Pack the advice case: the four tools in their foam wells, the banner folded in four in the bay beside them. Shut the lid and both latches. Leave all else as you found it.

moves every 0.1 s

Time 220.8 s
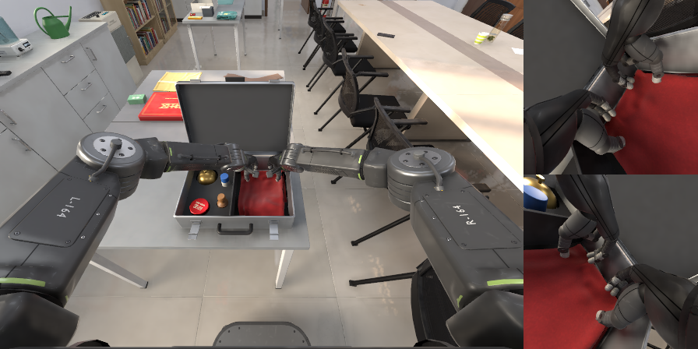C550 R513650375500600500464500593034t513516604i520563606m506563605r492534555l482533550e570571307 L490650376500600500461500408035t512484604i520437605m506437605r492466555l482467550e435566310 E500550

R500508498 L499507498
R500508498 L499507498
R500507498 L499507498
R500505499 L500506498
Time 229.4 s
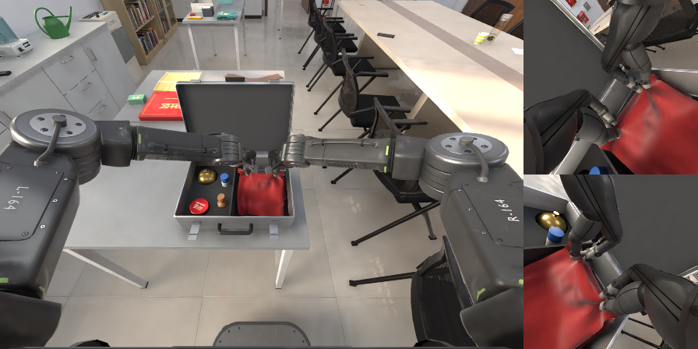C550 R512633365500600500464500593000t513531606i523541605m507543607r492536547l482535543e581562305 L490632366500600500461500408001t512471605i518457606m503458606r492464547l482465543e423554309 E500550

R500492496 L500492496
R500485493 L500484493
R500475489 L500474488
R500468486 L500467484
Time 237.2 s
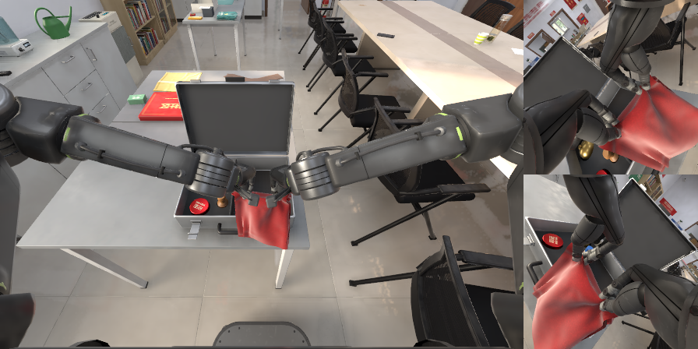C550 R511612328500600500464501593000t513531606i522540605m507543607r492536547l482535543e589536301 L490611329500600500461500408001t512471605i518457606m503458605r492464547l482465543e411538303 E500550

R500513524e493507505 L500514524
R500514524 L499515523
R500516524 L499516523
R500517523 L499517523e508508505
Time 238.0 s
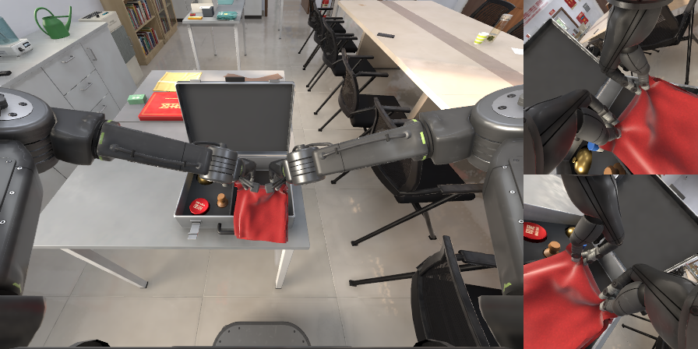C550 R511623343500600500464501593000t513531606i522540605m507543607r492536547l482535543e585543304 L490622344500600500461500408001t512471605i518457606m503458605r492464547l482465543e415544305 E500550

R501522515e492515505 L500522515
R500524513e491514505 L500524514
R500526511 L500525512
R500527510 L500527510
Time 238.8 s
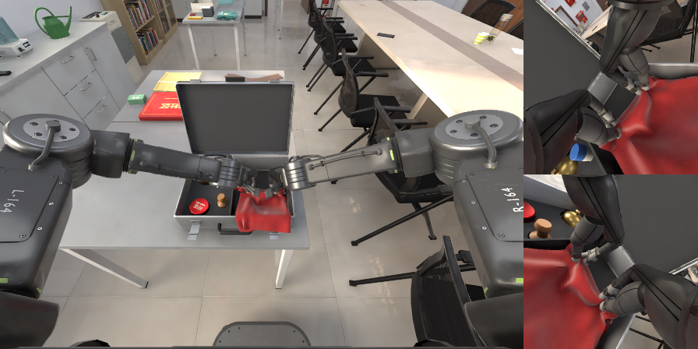C550 R511639350500600500464500593000t513531606i522540605m507543607r492536547l482535543e580554306 L491638351500600500461500408001t512471605i518457606m503458605r492464547l482465543e420556307 E500550

R500509501 L500509500
hold
L500501499
hold
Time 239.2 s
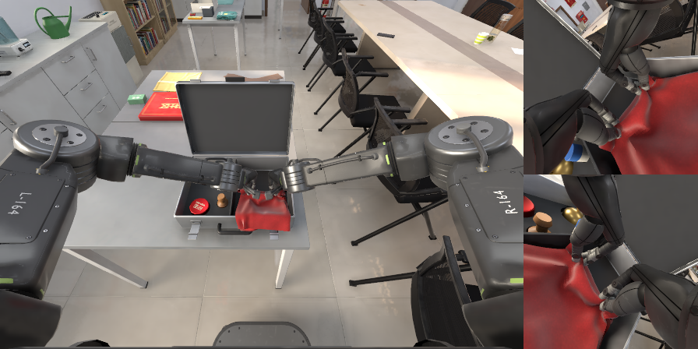C550 R511641351500600500464500593000t513531606i522540605m507543607r492536547l482535543e579556306 L491641352500600500461500408001t512471605i518457606m503458605r492464547l482465543e421558308 E500550

hold
hold
hold
hold
hold
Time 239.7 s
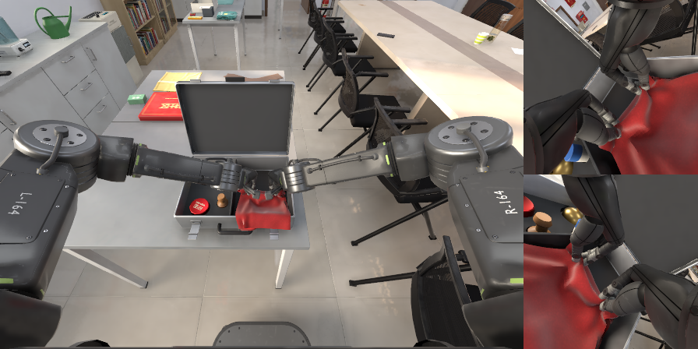C550 R511641351500600500464500593000t513531606i522540605m507543607r492536547l482535543e580556306 L491641352500600500461500408001t512471605i518457606m503458605r492464547l482465543e421558307 E500550

R499502499 L500502499e505499502
R499506499 L499506499
R499510501 L499510500
R500513502 L498514502
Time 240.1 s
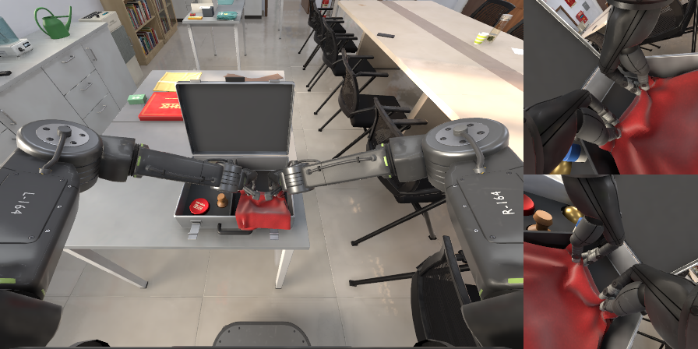C550 R511643351500600500464500593000t513531606i522540605m507543607r492536547l482535543e579557307 L491642352500600500461500408001t512471605i518457606m503458605r492464547l482465543e421558308 E500550

R500514505 L498515505
R500514508e489508503 L498515508
R499512510 L499512511
R500510512 L500510513
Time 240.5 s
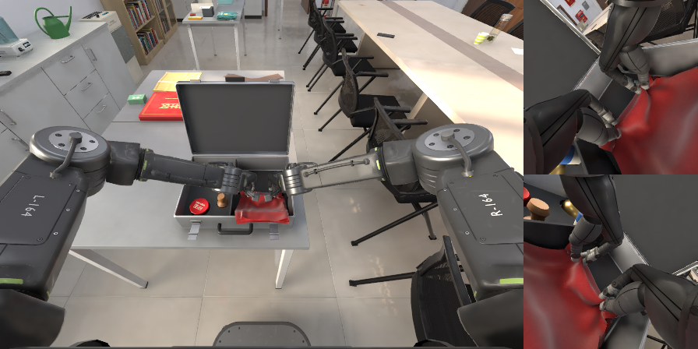C550 R511647354500600500464500593000t513531606i522540605m507543607r492536547l482535543e577560307 L490647354500600500461500408001t512471605i518457606m503458605r492464547l482465543e423561308 E500550

R500508514 L500507514
R501506515 L499505515
R500504516 L499503516
R501503517 L500503517
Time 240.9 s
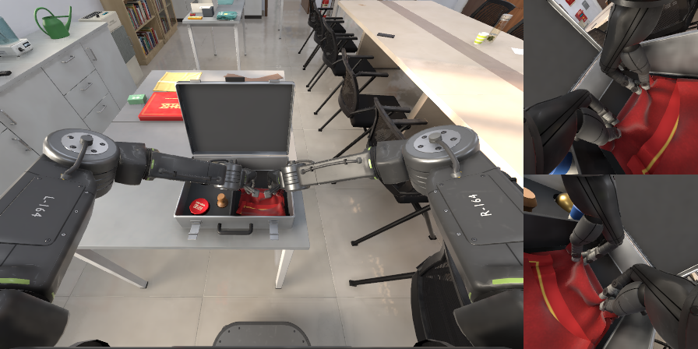C550 R511650358500600500464500593000t513531606i522540605m507543607r492536547l482535543e574561308 L490649359500600500461500408001t512471605i518457606m503458605r492464547l482465543e426563308 E500550

R501502517 L500502517
R501501517 L500501518
R500501516e490507502 L501500517
R500501516e491508501 L501500517
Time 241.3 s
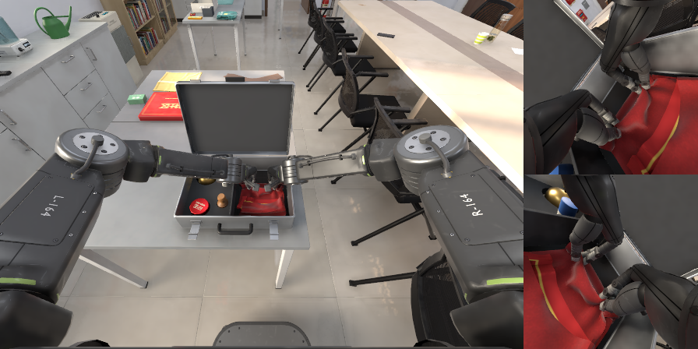C550 R511651364500600500464500593000t513531606i522540605m507543607r492536547l482535543e571562308 L490650365500600500461500408001t512471605i518457606m503458605r492464547l482465543e429563309 E500550

R500501516e492508500 L501500517
R501500516 L500500517e511507501
R501500513 L500500514
R500499509 L500500509
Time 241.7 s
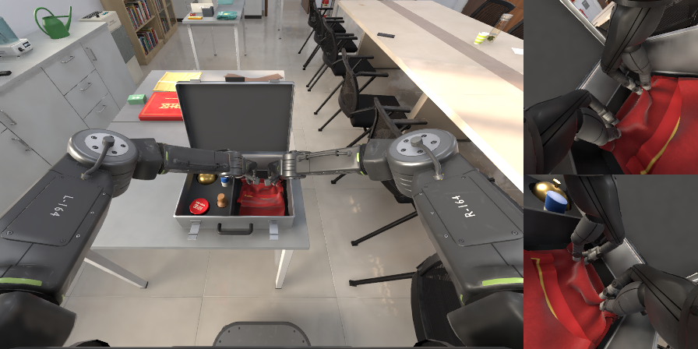C550 R511651369500600500464500593000t513531606i522540605m507543607r492536547l482535543e568564309 L491650371500600500461500408001t512471605i518457606m503458605r492464547l482465543e432564310 E500550

R500499505 L500499505
hold
hold
hold
hold
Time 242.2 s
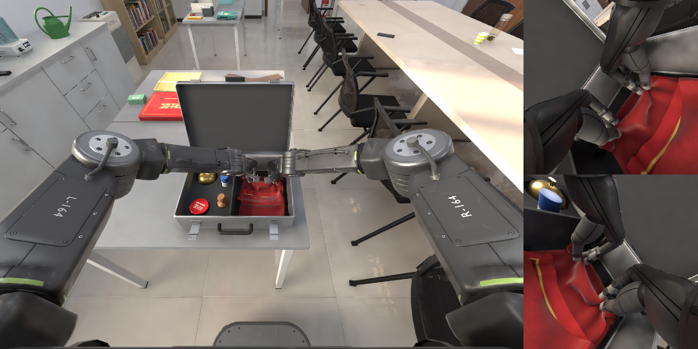C550 R512651371500600500464500593000t513531606i522540605m507542607r492536547l482535543e567564309 L491650372500600500461500408001t512471605i518457606m503458605r492464547l482465543e433565310 E500550

R500495498 L500495497
R500489496 L500490496
R499481494 L500483493
R499476491 L499479490
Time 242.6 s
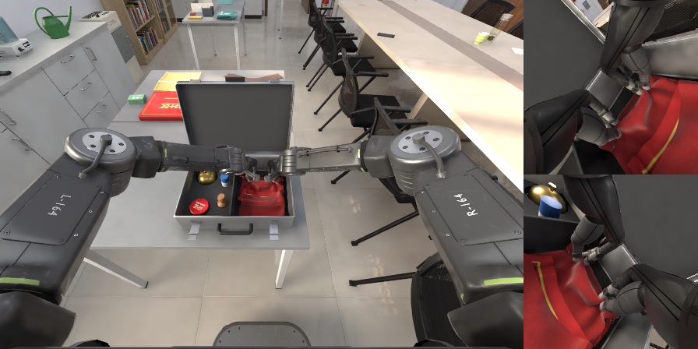C550 R511648370500600500464500593000t513531606i522540605m507542607r492536547l482535543e569562309 L491647371500600500461500408001t512471605i518457606m503458605r492464547l482465543e432563310 E500550

R499474489 L499475487
R500474487 L499473486
R500475484e511482499 L500474484
R501476482e510481499 L500475482
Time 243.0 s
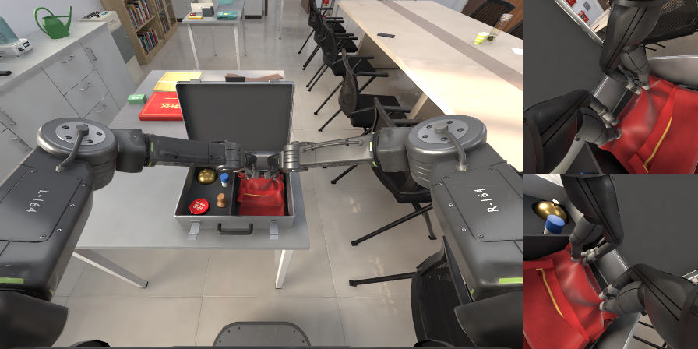C550 R511641367500600500464500593000t513531606i522540605m507543607r492536547l482535543e573557308 L490640368500600501461501408001t512471605i518457606m503458605r492464547l482465543e427558309 E500550

R500477479 L500477480
R501478478 L499478478e488482497
R500480476 L499481477
R500482475 L498482475
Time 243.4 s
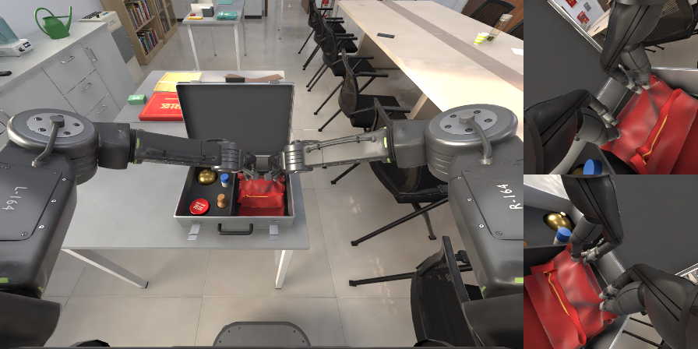C550 R511634360500600501464500593000t513531606i522540605m507543607r492536547l482535543e577552307 L490633361500600501461501408001t512471605i518457606m503458605r492464547l482465543e422554308 E500550

R500485474 L499485474
R500487473 L499486474
R500488472 L500487473
R500490472 L500488473
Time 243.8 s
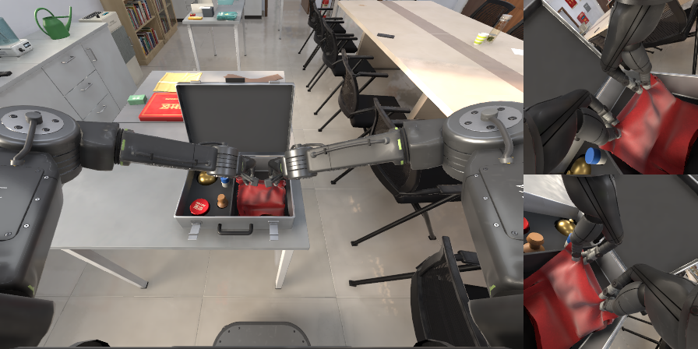C550 R511630352500600500464500593000t513531606i522540605m507543607r492536547l482535543e581550306 L490629353500600501461501408001t512471605i518457606m503458605r492464547l482465543e418551307 E500550

R500491476 L501491477
R500494481 L500494482
R500496489
hold
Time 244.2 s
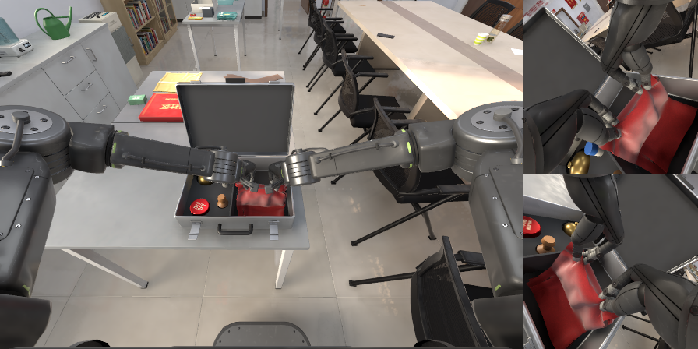C550 R511628346500600500464500593000t513531606i522540605m507543607r492536547l482535543e584549305 L490627348500600500461500408001t512471605i518457606m503458605r492464547l482465543e416550306 E500550

L500499497
hold
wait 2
R500500504 L500501504
R500502510 L500502509e507498503
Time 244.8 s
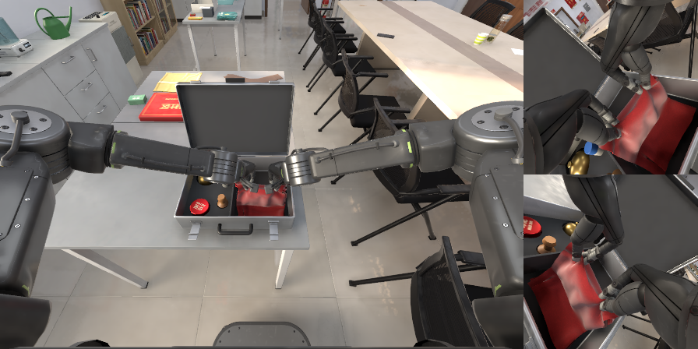C550 R511628346500600500464500593000t513531606i522540605m507543607r492536547l482535543e584549305 L490627348500600500461500408001t512471605i518457606m503458605r492464547l482465543e415550306 E500550

R500504517 L501505516
R500507522e488503505 L501507521
R500509524e488504505 L501510524
R500511526e487505505 L500511525
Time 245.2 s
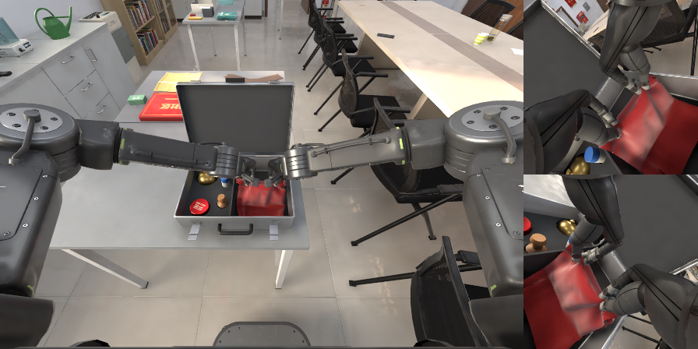C550 R511630353500600500464500593000t513531606i522540605m507542607r492536547l482535543e581549306 L490630354500600500461500408001t512471605i518457606m503458605r492464547l482465543e419550307 E500550

R501512525e485508506 L500512525
R501514525 L500514524
R501516523 L501516523
R501518522 L501518521
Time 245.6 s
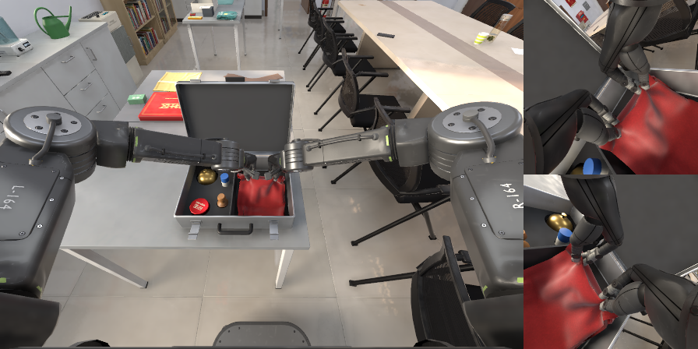C550 R511634361500600499464501593000t513531606i522540605m506542607r492536547l482535543e577551307 L490634362500600500461500408001t512471605i518457606m503458605r492464547l482465543e423553309 E500550

R500520520 L500519520
R500521518 L499521519
R500521516 L499522517
R501522515 L499523515e518516503
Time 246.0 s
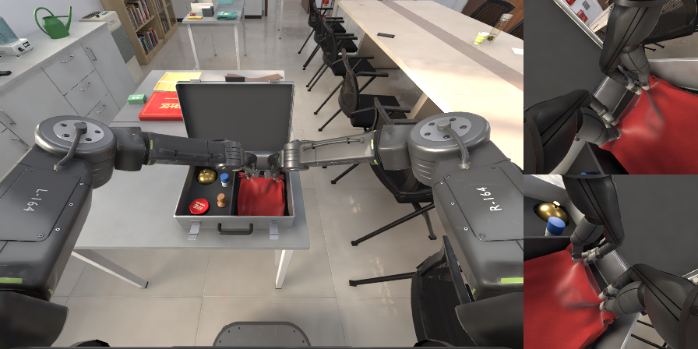C550 R511640367500600499464501593000t513531606i522540605m506542607r492536547l482535543e573556309 L491640368500600500461500408001t512471605i518457606m503458605r492464547l482465543e427558309 E500550

R501523513 L499524513
R501524512 L499524511
R500520509 L500520508
R500515506 L500516505
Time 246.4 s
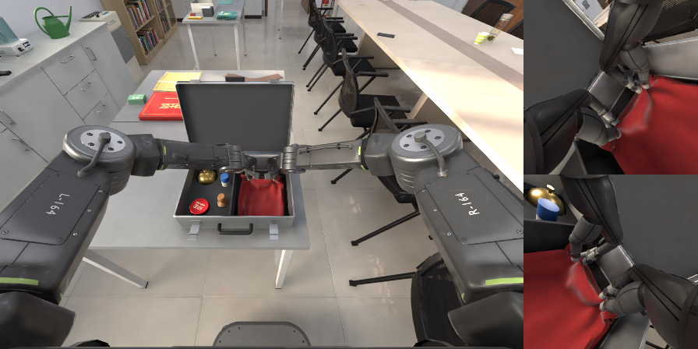C550 R512648372500600500464500593000t513531606i522540605m506542607r492536547l482535543e568562309 L490648372500600500461500408001t512471605i518457606m503458605r492464547l482465543e432563310 E500550

R500509502 L499509502
hold
hold
hold
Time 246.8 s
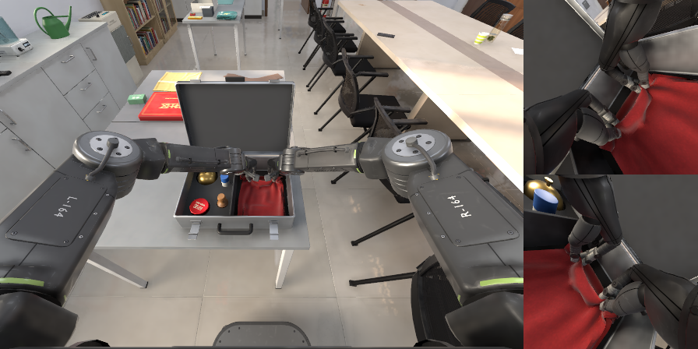C550 R511650373500600500464500593000t513531606i522540605m506542607r492536547l482535543e567564309 L490650373500600500461500408001t512471605i518457606m503458605r492464547l482465543e433565310 E500550

hold
Rt502524490i495491496m498489494 Lt503478492i499513495m501509495r500500501l500500501
Rt500510495i497500499m499500497r500500502l500500501 Lt502490496i502502499m501499498l500500502
Rt500494498i498513500m501513499r500498504l501498505 Lt501504499i501489501m502487500r500501505l501502505
Rt501488499i498517500m501516499r500498507l501498506 Lt499509499i499484501m501484500r500502507l501502506
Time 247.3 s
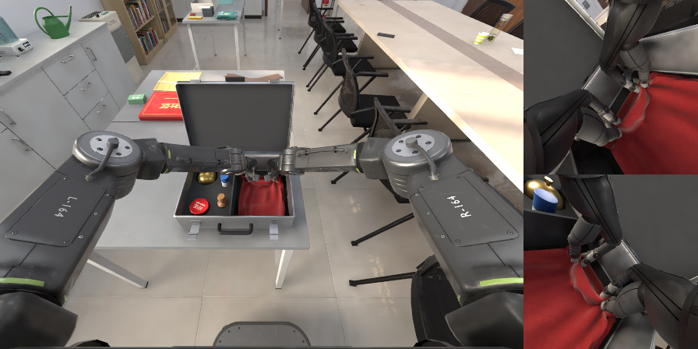C550 R512650373500600500464500593000t512533604i521544605m505546605r492536549l482534545e567564309 L490650373500600500461500408003t513471604i521457606m505454605r492465549l482466545e433565310 E500550

Rt500485500i500517500m501515500 Lt499511500i500482499m501485500
Rt500491501i499509500m500507500r500499504l500500503 Lt500507500i499490498m500493500r500500504
Rt500497500r500500502 Lm500498500r500500502l500500501
Ri499500500m500499500r500500501 Li500499500
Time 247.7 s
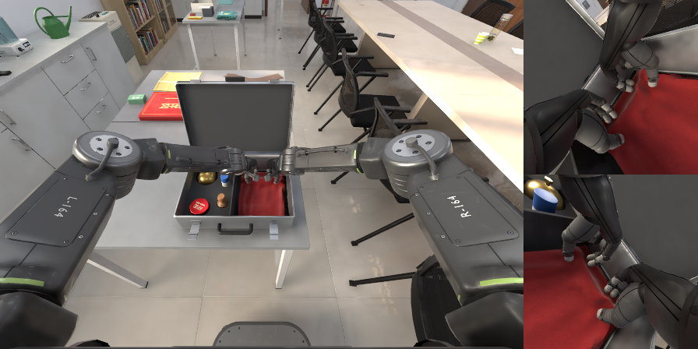C550 R512650373500600500464500593027t513519604i520559605m505559605r492534555l482533550e567564309 L490650373500600500461500408027t513480604i520441605m505441605r492466556l482467550e433565310 E500550

Rt500501500
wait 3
R499492498e497493502 L501492499
R499484498 L501484499
R499473497 L501472498
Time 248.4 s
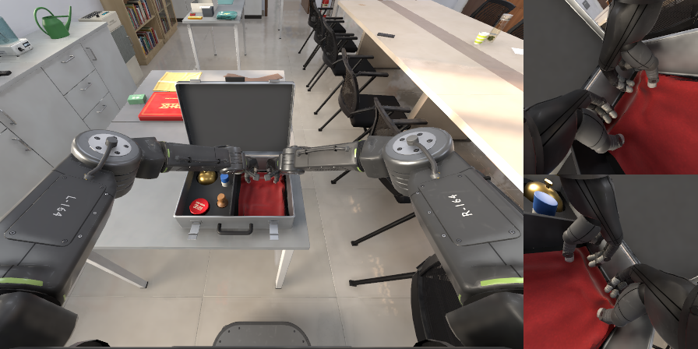C550 R511649372500600500464500593026t513520604i520559605m505559605r492534555l482533550e567563309 L490649373500600500461500408027t513481604i520441605m505441605r492466556l482467550e433564310 E500550

R499465496 L501465496
R499460492 L500459493e489473501
R499458488 L500458488e486470499
R499459483 L499459482e484470498
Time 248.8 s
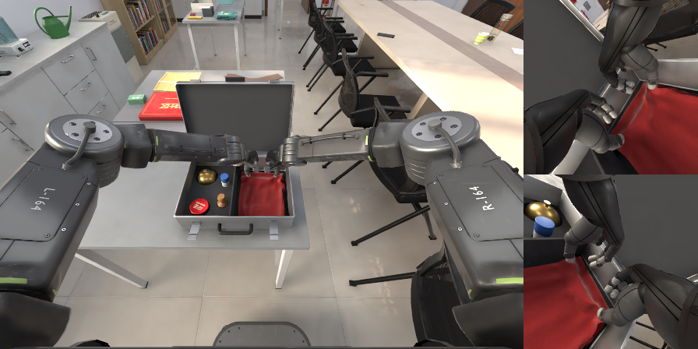C550 R511637371500600500464500593026t513520604i520559605m505559605r492534555l482533550e571555309 L491637372500600501461501408027t513481604i520441605m505441605r492466556l482467550e429556310 E500550

R499461478 L499461477
R501463474 L499463473
R502465472e517473493 L499465471
R502467470 L499468470
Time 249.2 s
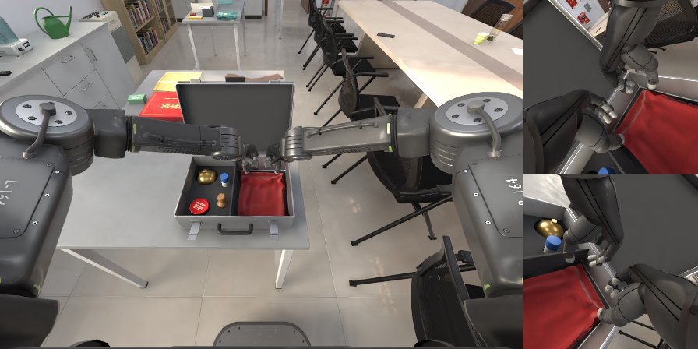C550 R511626364500600501464499593026t513520604i520559605m505559605r492534555l482533550e577546307 L490625365500600501461501408027t513481604i520441605m505441605r492466556l482467550e423547308 E500550

R501468468 L499470470
R500471465 L500472468e488479493
R499474465499500500500 L501474467
R500479470 L501479471
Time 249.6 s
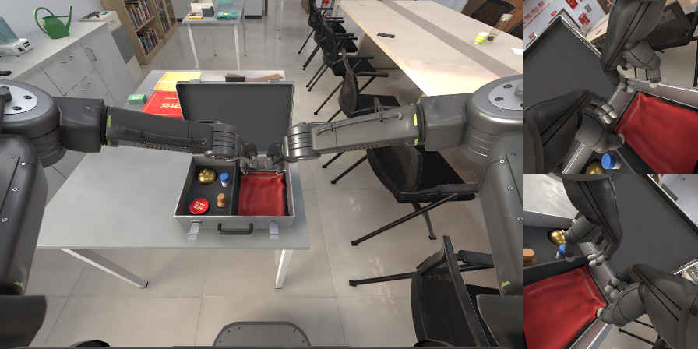C550 R511616354500600501464499593026t513520604i520559605m505559605r492534555l482533550e582539304 L490616355500600501461501408027t513481604i520441605m505441605r492466556l482467550e417541306 E500550

R500484477 L501485477
R500491486 L501491486
R500495492
hold
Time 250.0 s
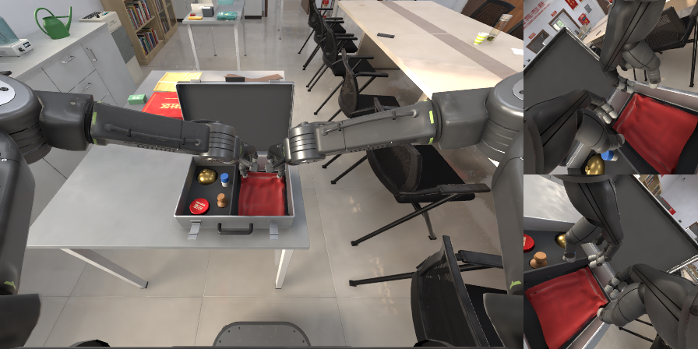C550 R511612349500600500464500593026t513520604i520559605m505559605r492534555l482533550e585537303 L490612350500600501461501408027t513481604i520441605m505441605r492466556l482467550e416538305 E500550

hold
hold
R503505491503499501500t500497500i500503500m500503500 L497490501500499497500t500503500i500497500m500497500
R507511482505498503500t500495500i500505500m500506500 L494480504501497494500
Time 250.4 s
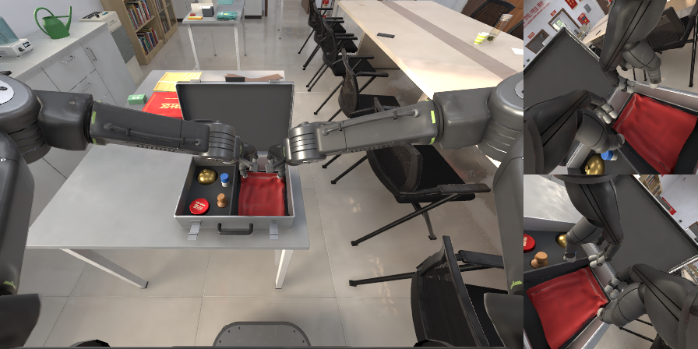C550 R511612348500600500464500593027t513519604i520560605m505559605r492534555l482533550e585537303 L490612350501600500461500408028t513481604i520440605m505440605r492466556l482467550e415538304 E500550

R511518470509497505500t500495500m500505500e526522490 L490466510502494490500
R513522461512495507500e531532486 L488456516502492486500
R512525456515495509500e534540483 L487450522502491484500
R510525455516494510500 L487448526503491483500
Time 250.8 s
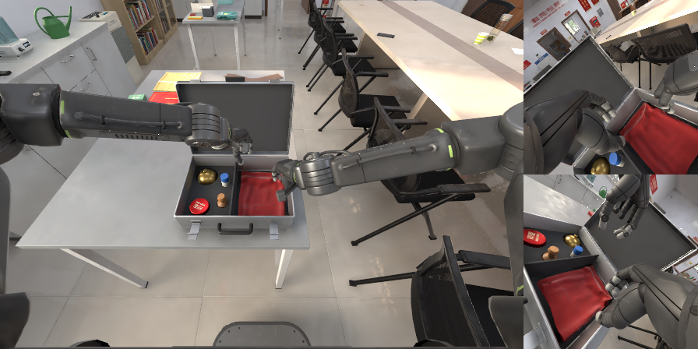C550 R515619338494599512461487591037t513515604i520564605m505564605r492534555l482533550e594545299 L487600355514599502468507405033t513483604i520438605m505438605r492466556l482467550e409535300 E500550

R506523456516494510500 L487448530504491482500
R503521458516494510500 L487449532505492482500e487494489
R499518460516494510500 L488451534507492483500e491495492
R498515462516494510500 L489453535508493484500e495496495
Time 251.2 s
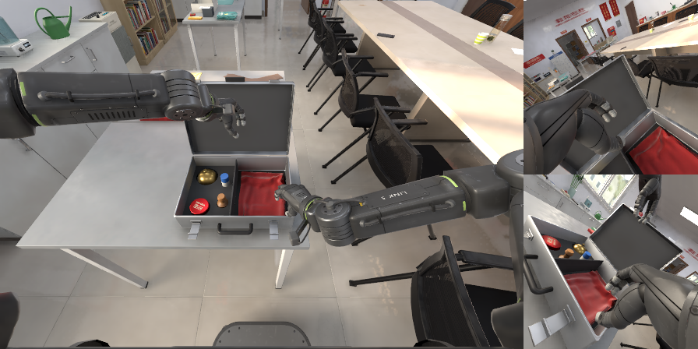C550 R516626326482594528458467584037t513515604i520564605m505564605r492534555l482533550e602560292 L484584365532594509479516403033t513483604i520438605m505438605r492466556l482467550e404533297 E500550

R497514464515494510500 L490455537509493485500
R498514466515494510500 L490458539509493485500
R498516469516494510500 L491465543510493485500
R499518471517494510500e508539472 L492473547509493485500
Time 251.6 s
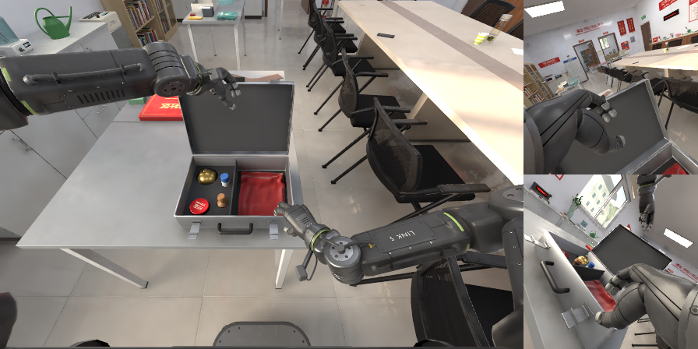C550 R515630316471586542457449574037t513515604i520564605m505564605r492534555l482533550e606572285 L482570378546587520490527404033t513483604i520438605m505438605r492466556l482467550e403533296 E500550

R499522473517493510500e505538473 L494484552504494489500
R499524474517493510500 L495491556499496493500
R499525477517493510500 L496495559494497497500
R499524480516494509500 L497497558492499498500
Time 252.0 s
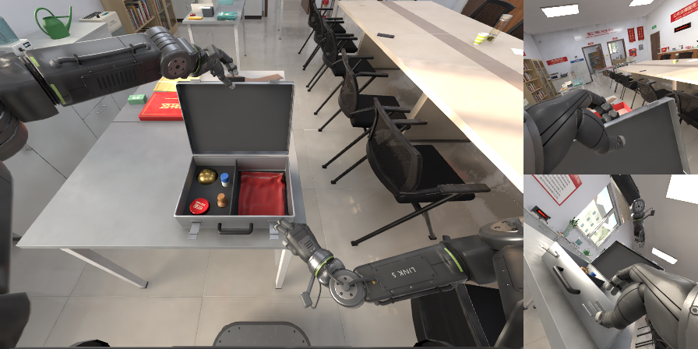C550 R514636309459573555459432560037t513515604i520564605m505564605r492534555l482533550e607584278 L480566396553582523498528404033t513484604i520438605m505438605r492466556l482467550e412535302 E500550

R499520484513494508500e495524485 L498499547493499499500
R500515489510496506500e497519487 L499501533495500499500
R499509493e499512490 L499502518
R499504495e499506495
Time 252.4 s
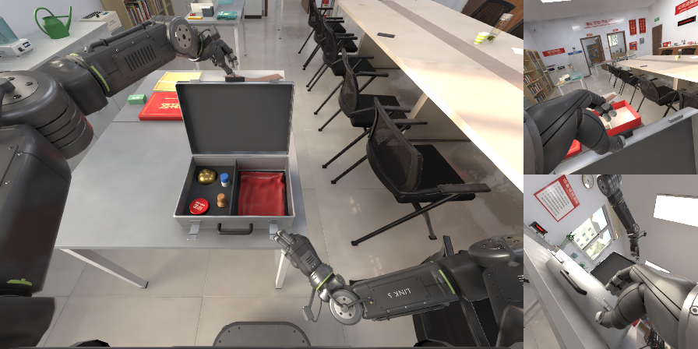C550 R513641305451563561461422549037t513515604i520564605m505564605r492534555l482533550e606590273 L479566408553583517498521402033t513484604i520438605m505438605r492466556l482467550e426540309 E500550

hold
hold
hold
hold
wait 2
